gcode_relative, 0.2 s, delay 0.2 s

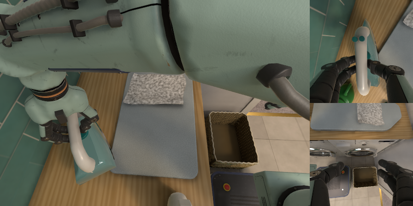R 427 229 159, 9 40 -91, 99 -11 5, 95, tips 0 -60 177, 15 58 179, -15 58 178. L 238 829 199, -11 21 -97, 48 -85 -24, 19, tips 0 22 176, 15 -19 179, -15 -19 177. Camera 97 571 604, 51 7 -86, 6 -100 -5

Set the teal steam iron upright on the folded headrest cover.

T1 G91 G1 X0.0 Y0.0 Z0.0 A0.0 B0.0 C0.0 S95.6
T2 G91 G1 X24.8 Y-21.4 Z5.3 A0.6 B-0.1 C6.3 S3.7
